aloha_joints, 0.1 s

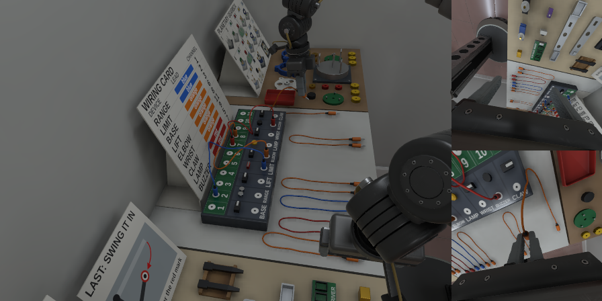R joints 110 32 -119 99 -73 22 -17, 512 -270 147, -15 2 -99, -17 -99 0, 11. L joints 140 76 -126 123 -75 34 51, 379 392 244, 0 -42 -91, 100 0 0, 100. Torso joints 711. Base. Camera 469 762 739, 23 -75 -63, -97 -23 -8
[2.445, 1.323, -2.201, 2.141, -1.312, 0.585, 0.891, 0.91, 1.920, 0.564, -2.069, 1.722, -1.271, 0.387, -0.291, 0.10, 0.711, 0.000, 0.000, 0.000]

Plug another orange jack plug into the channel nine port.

[2.446, 1.323, -2.201, 2.141, -1.312, 0.585, 0.892, 0.91, 1.931, 0.526, -2.038, 1.740, -1.240, 0.243, -0.203, 0.00, 0.711, 0.000, 0.000, 0.000]
